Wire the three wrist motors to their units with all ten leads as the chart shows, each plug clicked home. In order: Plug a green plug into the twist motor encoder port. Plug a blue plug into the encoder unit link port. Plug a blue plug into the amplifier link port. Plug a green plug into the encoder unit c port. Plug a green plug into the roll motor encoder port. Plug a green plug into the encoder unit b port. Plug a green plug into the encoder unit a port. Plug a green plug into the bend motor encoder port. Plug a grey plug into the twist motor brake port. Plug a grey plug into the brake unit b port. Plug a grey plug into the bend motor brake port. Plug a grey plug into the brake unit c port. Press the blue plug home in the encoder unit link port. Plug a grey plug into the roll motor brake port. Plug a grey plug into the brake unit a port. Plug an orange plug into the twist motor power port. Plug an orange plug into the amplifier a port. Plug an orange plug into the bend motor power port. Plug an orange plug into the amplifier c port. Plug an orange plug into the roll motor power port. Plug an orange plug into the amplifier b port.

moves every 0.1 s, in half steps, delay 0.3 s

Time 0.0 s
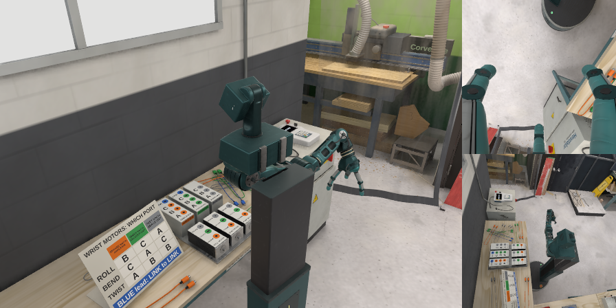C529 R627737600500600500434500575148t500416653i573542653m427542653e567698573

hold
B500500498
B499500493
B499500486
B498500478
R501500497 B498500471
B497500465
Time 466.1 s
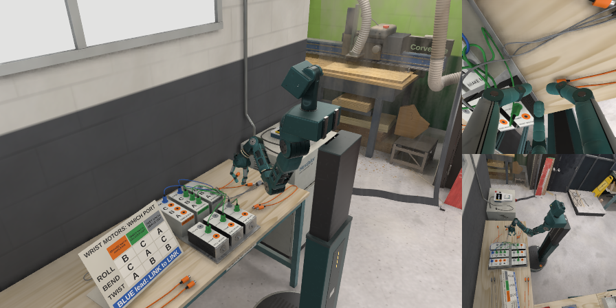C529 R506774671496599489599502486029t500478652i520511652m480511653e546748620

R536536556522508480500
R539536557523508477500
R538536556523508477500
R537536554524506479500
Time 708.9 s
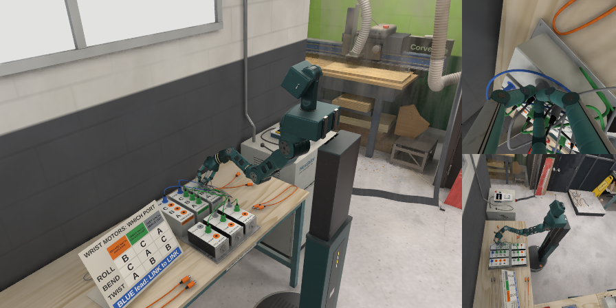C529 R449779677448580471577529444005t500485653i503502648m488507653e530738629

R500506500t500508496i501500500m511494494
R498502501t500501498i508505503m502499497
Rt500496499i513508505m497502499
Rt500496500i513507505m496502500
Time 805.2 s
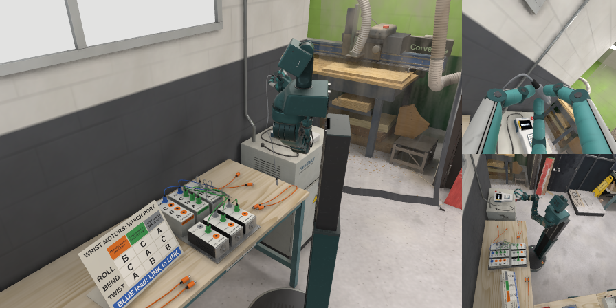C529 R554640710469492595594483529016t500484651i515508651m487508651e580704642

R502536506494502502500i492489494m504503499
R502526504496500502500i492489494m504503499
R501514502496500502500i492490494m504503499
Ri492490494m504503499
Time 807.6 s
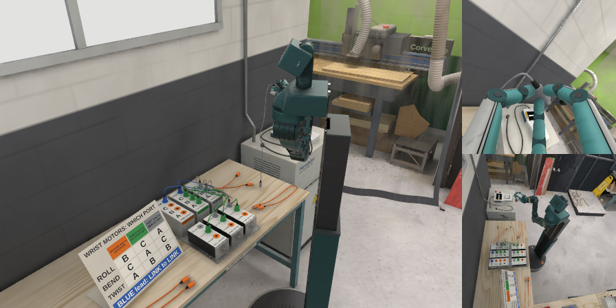C529 R555652711471499596595488529016t500484651i514508651m487508651e578711637

Ri492490495m504503499
Ri492490495m504503499
Ri492490495m504503499
Ri492489494m504503499
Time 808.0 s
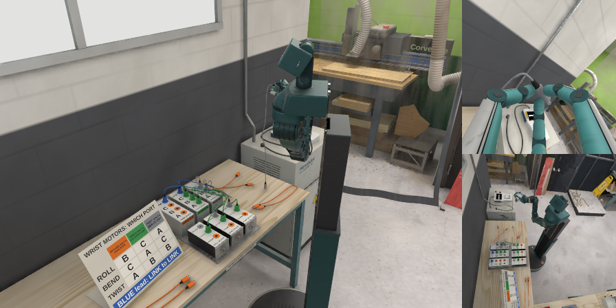C529 R555652711471499596595488529015t500484651i514508651m487508650e578711637

Ri492489494m504503499
Rt501506497i492489494m504503499
Ri492490495m504503500
Ri492490495m504503500
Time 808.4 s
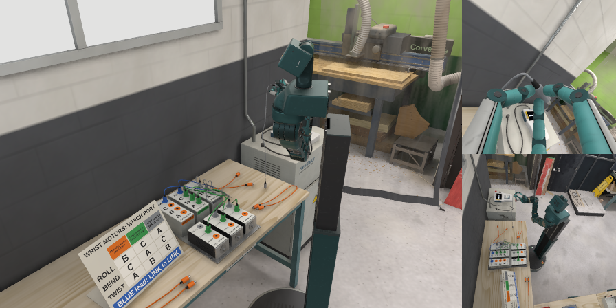C529 R555652711471499596595488529016t500484651i515508651m487508650e578711637

Rt501505498i492490495m505503499
Rt501505498i492489495m505503499
Rt501505498i492489495m505503499
R498502505i492489494m504503499
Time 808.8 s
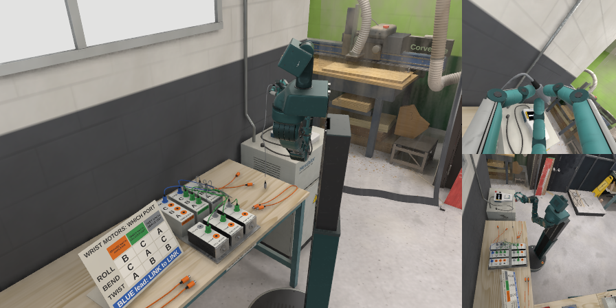C529 R555652711471499596595488529015t500484651i515508651m487508651e578711637

R495506513500498500500i492489495m504503499
R489510520498496501500i492489495m504503499
R481516523496494502500i492490495m504503499
R478522520496496502500i492490494m505503499
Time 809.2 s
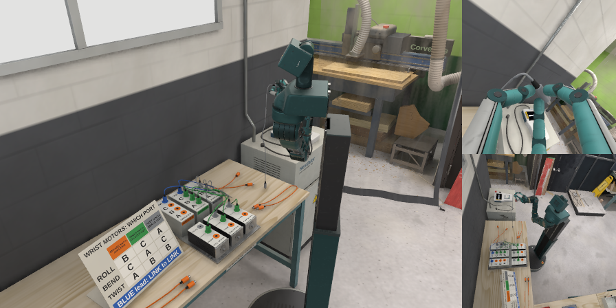C529 R555653712471499596595488529015t500484651i515508651m487508651e578711637

R475526513496496500500i492490494m505503499
R474526504498496501500i492490494m505503499
R474526496498496501500i493490495m505503499
R476526490i493490495m505503499
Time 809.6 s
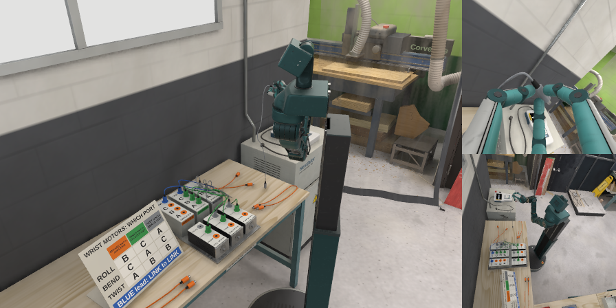C529 R552656716468501595594489532015t500484651i514508651m487508651e575711637

R478526490500498500500i493490495m505503499
R478526488498496501500i493490495m505503499
R477526486i493490495m505503499
R475526487497498499500i493490495m505503499
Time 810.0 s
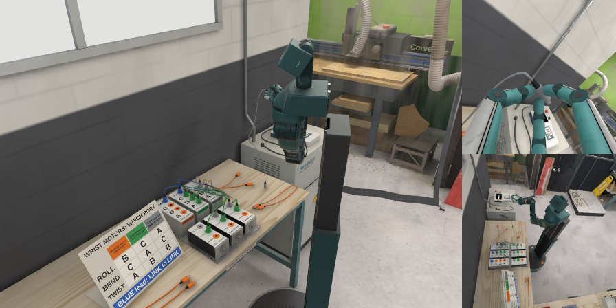C529 R546662716466502594593490535015t500484651i514508651m487508651e571715635

R475526487497498499500i493490495m505503499
R475524487497496499500i493490495m505503499
R479526485497496499500i492490495m505503499
R479526485496496500500i492490495m505503499
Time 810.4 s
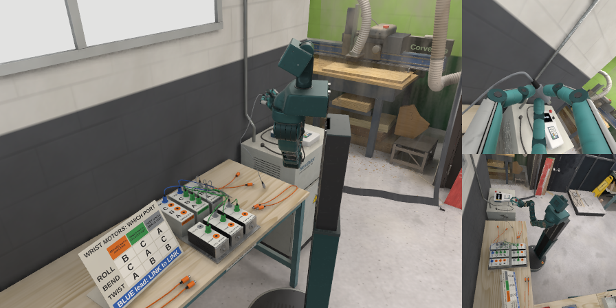C529 R542667713464503593593491536015t500484651i514508651m487508651e568719631

R479526485i492490495m505503499
R479526485496498500500i492489494m505503498
R479528487496496500500i492489494m505503498
R478528488495496498500i492489494m505503498
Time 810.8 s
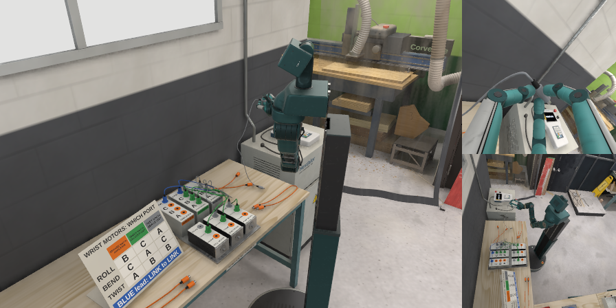C529 R537673710462506592592491539015t500484651i514508651m487508651e565722628

R478528488493496499500t501505498i493490495m505503499
R479528487493496499500t501505498i493490495m505503499
R479528487493496499500i493490494m505503499
R478528488495496498500i492490494m505503499
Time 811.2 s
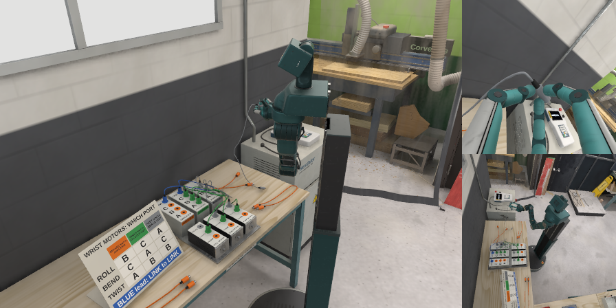C529 R532679707460509591591492541015t500484651i514508651m487508650e562725624

R478528488495498498500i492490494m505503499
R478530488493498499500i492490495m505503499
R478530488493496499500i492490495m505503499
R479530487492496497500i492490495m505503499
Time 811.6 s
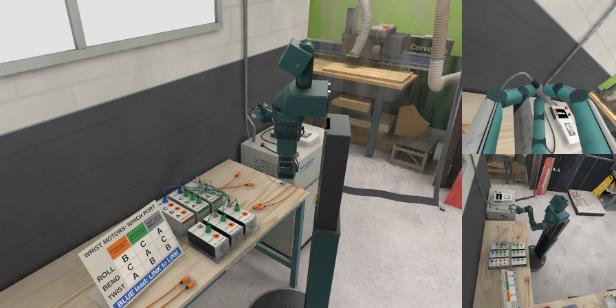C529 R527685705457514589590493544015t500484651i514508651m487508651e560727620

R481528486492496497500i492489494m505503499
R480526484492496497500i492489494m505503499
R480526484492496497500t501505497i492489494m505503499
R480528484493496499500i492490495m505503499
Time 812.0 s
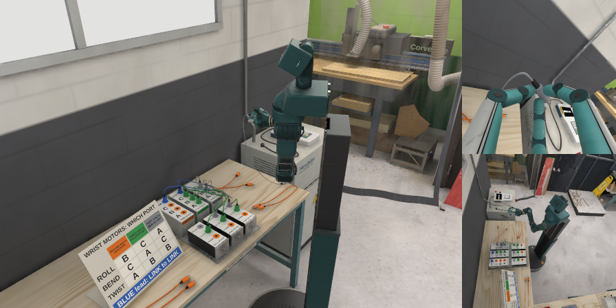C529 R523692702456519588589493546015t500484651i514508651m487508651e558729617

R480528484493496499500i492490495m505503499
R480528484492496497500t501505498i493490495m505503499
R482528484492496497500t501505498i492489494m505503499
R482528484492496497500t501505498i492489494m505503499
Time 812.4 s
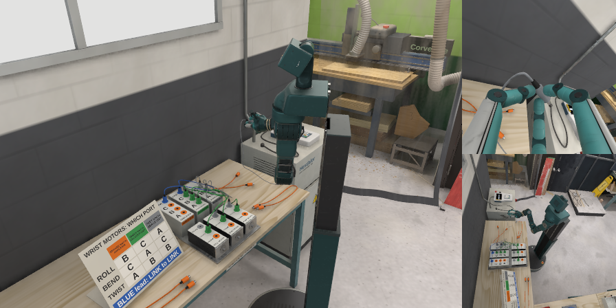C529 R519698699454524585587494549015t500484651i514508651m487508651e556731613

R482528484492496497500t501505498i492489494m505503499
R482528484492496497500t501505498i492490495m505503499
R482526482492496497500t501505498i492490495m505503499
R482526482492496497500t501505498i492490495m505503499
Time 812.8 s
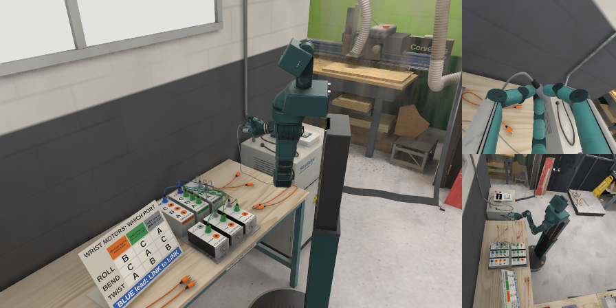C529 R515704695452530582586495552015t500484651i514508651m487508651e554732610

R483526481491496495500t501505498i492489494m505503499
R486528482491496495500t501505498i492489494m505503499
R486526482492496497500t501505498i492489494m505503499
R490522487495496498500t501505498i492490495m505503499
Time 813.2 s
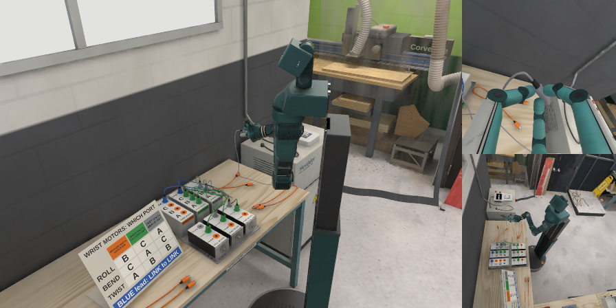C529 R511710691451536579584496554015t500484651i514508651m487508651e553733607

R494514492t501505498i492490495m505503499
R498506494497498499500t501505498i492489495m505503499
R499502498t501505498i492489494m505503499
Rt501505498i492489494m505503499
